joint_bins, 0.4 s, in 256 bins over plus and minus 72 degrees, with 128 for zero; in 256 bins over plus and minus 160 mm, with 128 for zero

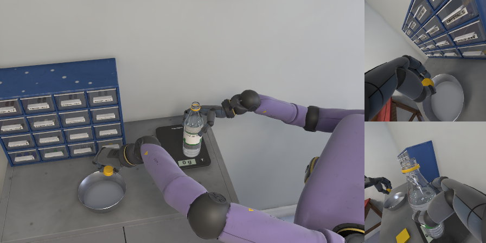R joints 59 19 -43 96 -139 54 -102, 619 -4 154, 11 85 -52, 99 -11 3, 50, tips 20 10 105, 26 76 106, 7 76 106. L joints 114 25 -123 63 65 -49 74, 749 271 132, 24 8 -97, -92 -30 -25, 20, tips 21 -21 105, 26 -57 106, 7 -57 106. Torso joints 320. Camera 179 756 997, 40 -62 -68, -83 -55 2

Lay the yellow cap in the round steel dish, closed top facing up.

133 123 131 111 117 126 131 108 128 128 128 128 128 128 128 128 128 112 129 134 107 142 157 89 16 127 128 128 128 128 128 128 128 128 128
